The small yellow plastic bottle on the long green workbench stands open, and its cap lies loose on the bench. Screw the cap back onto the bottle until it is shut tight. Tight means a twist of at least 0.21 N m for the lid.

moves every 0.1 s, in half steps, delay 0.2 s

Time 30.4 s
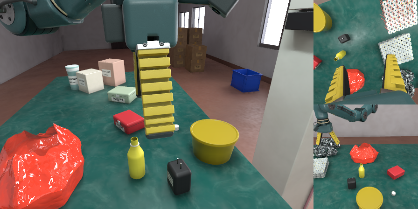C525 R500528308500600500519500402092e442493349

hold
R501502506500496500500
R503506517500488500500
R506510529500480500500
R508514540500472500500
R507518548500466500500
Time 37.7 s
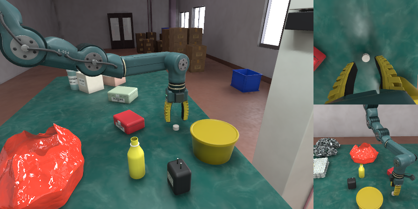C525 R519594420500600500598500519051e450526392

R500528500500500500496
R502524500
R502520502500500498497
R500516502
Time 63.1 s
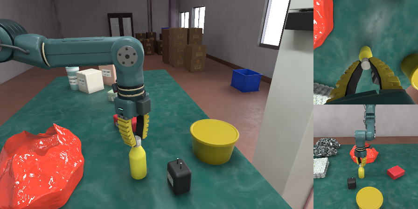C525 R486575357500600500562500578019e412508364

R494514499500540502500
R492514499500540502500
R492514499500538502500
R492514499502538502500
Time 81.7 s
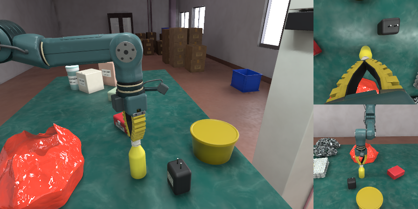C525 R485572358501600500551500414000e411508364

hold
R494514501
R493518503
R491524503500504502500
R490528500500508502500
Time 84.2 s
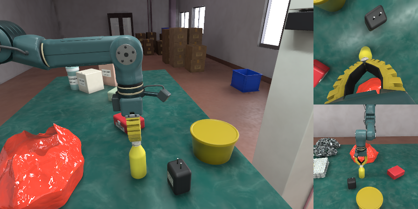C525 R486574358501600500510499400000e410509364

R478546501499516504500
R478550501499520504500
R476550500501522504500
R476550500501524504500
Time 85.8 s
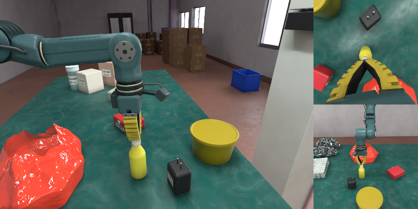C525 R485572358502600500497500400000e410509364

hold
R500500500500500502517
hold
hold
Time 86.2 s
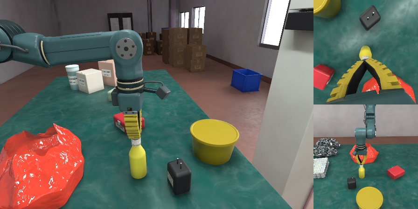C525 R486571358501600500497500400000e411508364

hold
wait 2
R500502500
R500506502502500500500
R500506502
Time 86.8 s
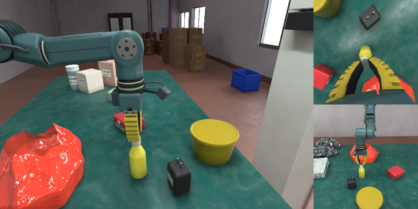C525 R486571358500600499497499400018e411508364

R500506502
R500508500
R500508500
R498510502
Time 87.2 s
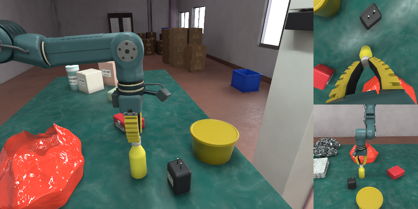C525 R485572358500600500497500400018e411508364

R494514501
R492516499
R490518500
R490518500
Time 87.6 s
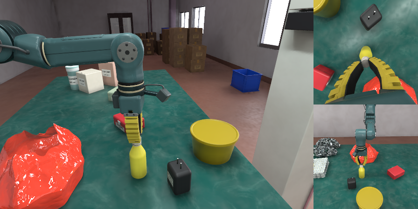C525 R486573358501600500497500400018e411509364

hold
hold
R490522500
R488526500
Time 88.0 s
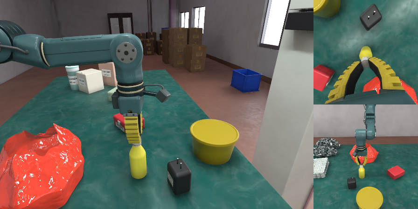C525 R486573358501600500497500400018e411509364

R486530500500504502500
R484534499500508502500
R482538501501512504500
R482540501501518506500
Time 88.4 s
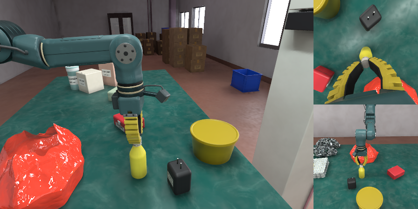C525 R486573358502600500495500400019e410509364

R480540499501522506500
R480540499501524506500
R480540499501526506500
R478538499501528506500
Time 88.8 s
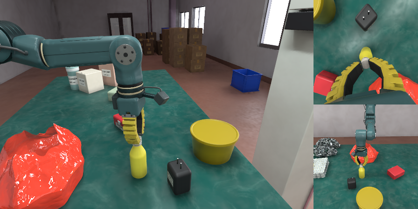C525 R486574358503600500482501402021e410509364

R478538499501530506500
R478538499501530506500
R476536498501528506500
R476536498501524506500
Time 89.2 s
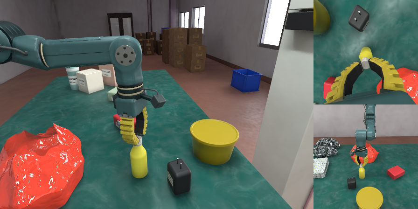C525 R486574358503600500463501407022e410509364

R476536498501516508500
hold
hold
R476538500499506508500
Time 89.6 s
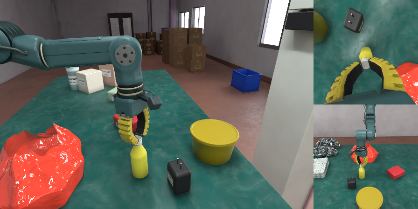C525 R486574358503600500451502413021e410509364

R478538501501510508500
R478538499501514508500
R478538499501518508500
R478538501501522508500
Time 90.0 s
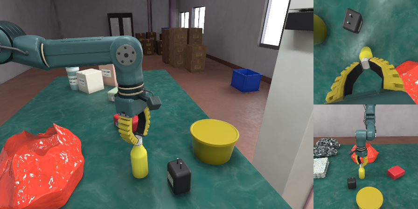C525 R487574358503600500447502415021e410509364

R478538501501526508500
R476538500501526508500
R476538500503526509500
R476540500503526509500
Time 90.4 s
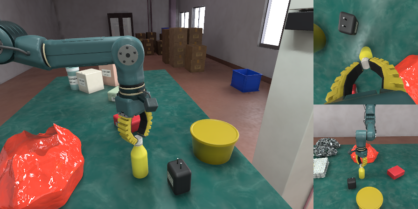C525 R487574358502600499435501424022e411509364

R476540498501526508500
R474540500501526506500
R476540500501526506500
R476540500501526506500
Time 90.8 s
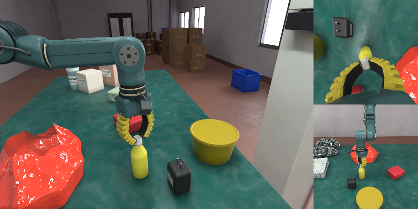C525 R487575358501600500423500436023e412509364

R476540500503526507500
R476538500503526507500
R477536503501526506500
R477536503501526506500
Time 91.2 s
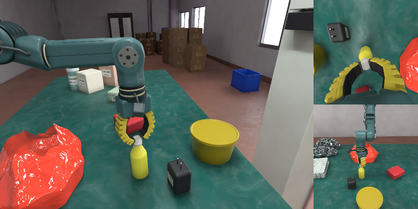C525 R486575358501600500413501451024e411509364

R477536503501524506500
hold
R479536503501506504500
hold
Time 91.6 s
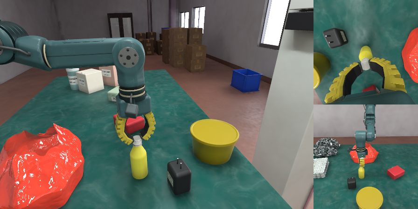C525 R486575358501600500406501465024e411509364

hold
R478538501501508506500
R478540501501514506500
R478542501501518504500
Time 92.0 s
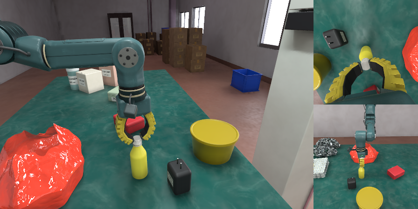C525 R486575358501600500406501467024e411509364

R478542501501522504500
R476540500501526506500
R482532499501528504500
R478534499501530504500
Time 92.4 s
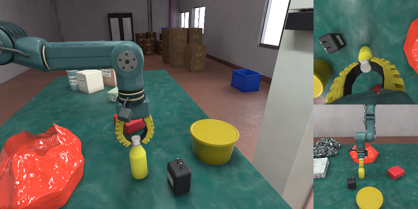C525 R486577358501600501402501481025e411510364

R480532501501530504500
R482530501501528504500
R482526501501526504500
R486522500499518504500
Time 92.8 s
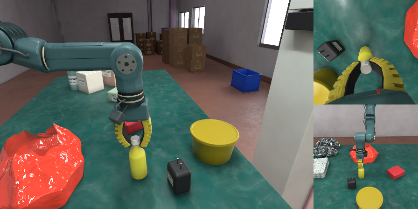C525 R485579358501600501400501502022e411510364

R488520502
hold
hold
R488520502502500502500
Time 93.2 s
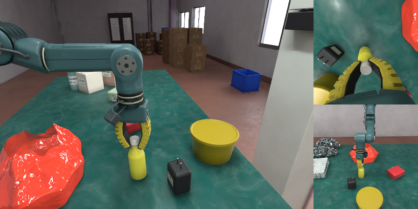C525 R485579357500600501401500512019e411510364

R490518500
R492514501
R494510499500500500500
R496508497
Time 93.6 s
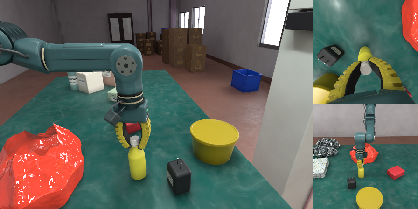C525 R485579357500600501401500512019e411510364

R498506498
R500504498
R498502500500500500524
R498502500
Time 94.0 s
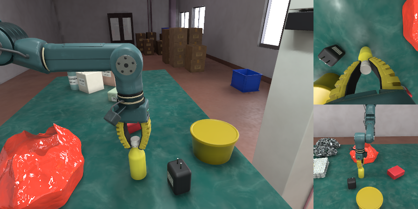C525 R486579357501600501401501512019e411510364

hold
hold
R500500500500498500500
R500494500500492500500
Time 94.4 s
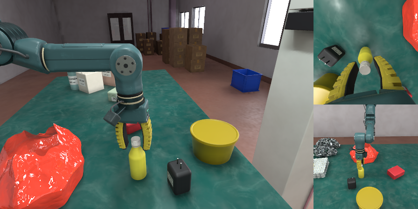C525 R485579357501600501401501512045e411510364

R500486500500484500500
R502478500500474500500
R502472500500468500500
R500472502500464500500
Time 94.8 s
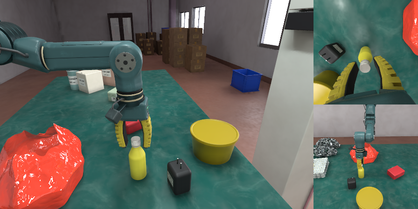C525 R485577357501600501400501503045e411509364

R498478502500460500500
R498490500500448500500
R502496498500436500500
R502500500500422502500
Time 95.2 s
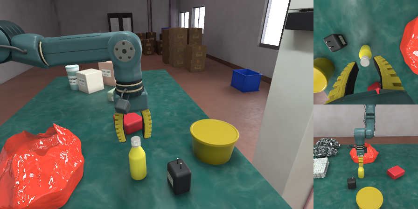C525 R485571357501600502404501473045e410509364

R500500500500410500500
R498500500500406500500
R498502498500406500500
R502500498500412500500
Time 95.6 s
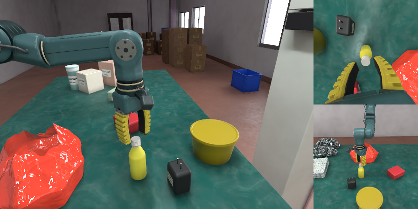C525 R485571357500600502438501422045e411509364

R500500498500422500500
R500502500500434500500
R500502500500448500500
R500500500500462500500
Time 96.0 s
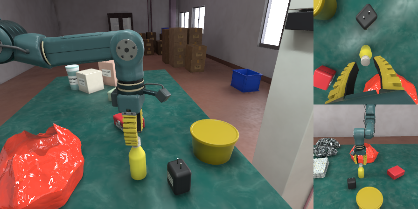C525 R485571357499600501497501400045e412509364

R498500500500474500500
R500500500500486500500
hold
hold
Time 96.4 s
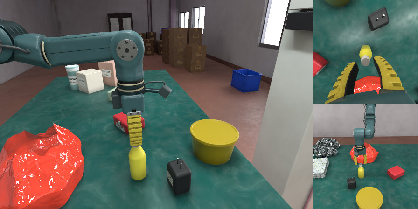C525 R485571357499600501523501403045e412509364

hold
R500500500500500500472
hold
hold
hold
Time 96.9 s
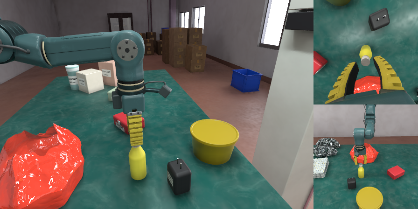C525 R485571357498600501524501403040e412509364

hold
hold
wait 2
R500500500498502500495
hold
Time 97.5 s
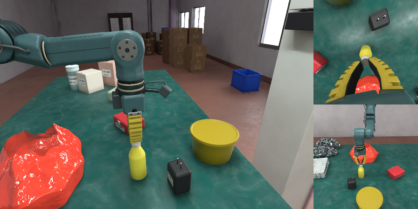C525 R485571357498600501524501403018e412509364

R502502502498500498500
hold
R500502500
R500502500
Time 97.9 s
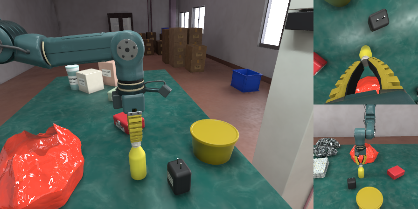C525 R486571357499600500524500403014e412509364

R500504500
R500504500
R498506500
R496508499
